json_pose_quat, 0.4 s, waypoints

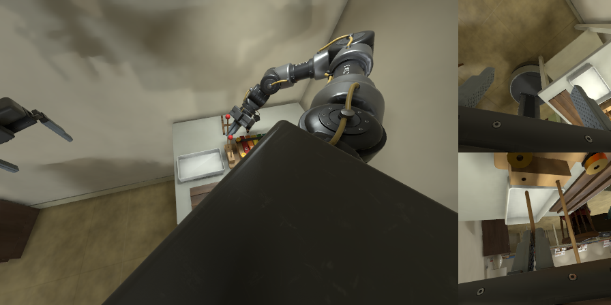R 391 -387 149, 13 75 -64, -98 17 0, 5. L 590 102 373, 0 0 -100, 0 -100 0, 110. Base. Head -49 57. Camera 96 -53 693, 36 -41 -84, -75 -66 0
{"right": {"position": [0.391, -0.387, 0.149], "rotation": [0.324, -0.582, 0.695, 0.271], "gripper": 0.005}, "left": {"position": [0.590, 0.102, 0.373], "rotation": [0.000, -1.000, 0.000, 0.000], "gripper": 0.110}, "base": [0.000, 0.000, 0.000], "head": [-0.851, 1.001]}

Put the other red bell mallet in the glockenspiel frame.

{"right": {"position": [0.390, -0.387, 0.143], "rotation": [0.324, -0.583, 0.694, 0.271], "gripper": 0.004}, "left": {"position": [0.589, 0.102, 0.373]}, "head": [-0.849, 1.001]}
